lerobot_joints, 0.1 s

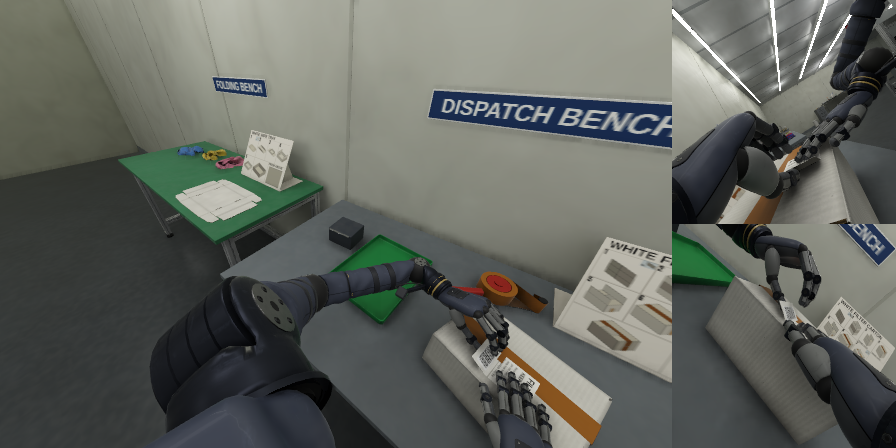R joints 50 31 -97 123 -14 -71 83, 427 15 831, 35 17 -92, 83 40 39, 30, tips 55 104 74, 29 144 96, 7 154 100, -15 145 97, -40 123 85. L joints 30 35 -32 77 133 -72 -86, 508 107 914, -3 -79 -61, -6 61 -79, 22, tips 16 -27 125, 21 -63 125, 4 -64 125, -12 -65 122, -27 -66 110. Torso joints 694. Base. Head 58 35. Camera 95 74 1422, 43 69 -58, 85 -53 0
{"right_j1.pos": 49.6, "right_j2.pos": 31.4, "right_j3.pos": -97.1, "right_j4.pos": 122.6, "right_j5.pos": -13.7, "right_j6.pos": -70.6, "right_j7.pos": 82.6, "right_grip.pos": 32, "right_thumb_x.pos": 55.3, "right_thumb_y.pos": 103.6, "right_thumb_z.pos": 74.2, "right_index_x.pos": 28.6, "right_index_y.pos": 143.8, "right_index_z.pos": 96.0, "right_middle_x.pos": 6.8, "right_middle_y.pos": 154.4, "right_middle_z.pos": 100.4, "right_ring_x.pos": -15.0, "right_ring_y.pos": 145.4, "right_ring_z.pos": 97.0, "right_little_x.pos": -40.0, "right_little_y.pos": 123.2, "right_little_z.pos": 84.9, "left_j1.pos": 30.2, "left_j2.pos": 35.0, "left_j3.pos": -32.3, "left_j4.pos": 77.4, "left_j5.pos": 132.6, "left_j6.pos": -71.8, "left_j7.pos": -85.8, "left_grip.pos": 23, "left_thumb_x.pos": 16.1, "left_thumb_y.pos": -26.6, "left_thumb_z.pos": 124.7, "left_index_x.pos": 21.3, "left_index_y.pos": -63.3, "left_index_z.pos": 125.1, "left_middle_x.pos": 3.6, "left_middle_y.pos": -64.1, "left_middle_z.pos": 125.3, "left_ring_x.pos": -12.1, "left_ring_y.pos": -64.6, "left_ring_z.pos": 121.5, "left_little_x.pos": -27.4, "left_little_y.pos": -65.8, "left_little_z.pos": 109.7, "t1.pos": 693.7, "forward.pos": 0.0, "left.pos": 0.0, "turn_left.pos": 0.0, "pan.pos": 58.2, "tilt.pos": 35.5}

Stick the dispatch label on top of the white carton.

{"right_j1.pos": 50.0, "right_j2.pos": 31.5, "right_j3.pos": -97.0, "right_j4.pos": 121.7, "right_j5.pos": -10.0, "right_j6.pos": -70.2, "right_j7.pos": 82.1, "right_grip.pos": 16, "right_thumb_x.pos": 55.7, "right_thumb_y.pos": 103.8, "right_thumb_z.pos": 74.1, "right_index_x.pos": 25.4, "right_index_y.pos": 134.9, "right_index_z.pos": 104.8, "right_middle_x.pos": 4.8, "right_middle_y.pos": 145.4, "right_middle_z.pos": 110.4, "right_ring_x.pos": -16.8, "right_ring_y.pos": 138.5, "right_ring_z.pos": 104.4, "right_little_x.pos": -40.2, "right_little_y.pos": 123.0, "right_little_z.pos": 85.1, "left_j1.pos": 30.3, "left_j2.pos": 36.9, "left_j3.pos": -30.7, "left_j4.pos": 75.9, "left_j5.pos": 133.7, "left_j6.pos": -74.7, "left_j7.pos": -86.1, "left_grip.pos": 19, "left_thumb_x.pos": 15.2, "left_thumb_y.pos": -30.6, "left_thumb_z.pos": 123.7, "left_index_x.pos": 21.3, "left_index_y.pos": -62.6, "left_index_z.pos": 125.2, "left_middle_x.pos": 3.7, "left_middle_y.pos": -64.2, "left_middle_z.pos": 125.3, "left_ring_x.pos": -12.0, "left_ring_y.pos": -64.6, "left_ring_z.pos": 121.5, "left_little_x.pos": -27.4, "left_little_y.pos": -65.8, "left_little_z.pos": 109.7, "t1.pos": 693.4, "forward.pos": 0.0, "left.pos": 0.0, "turn_left.pos": 0.0, "pan.pos": 58.2, "tilt.pos": 35.5}
